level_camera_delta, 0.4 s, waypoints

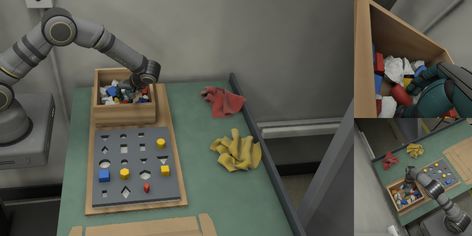R -154 842 1008, -4 100 5, -78 -6 62, 27, tips 13 20 104, 18 59 105, 4 61 105. Base. Camera 897, 3 67 74, 100 -5 0

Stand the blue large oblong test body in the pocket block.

R501505498499500500499t500500500i500499499m500498501
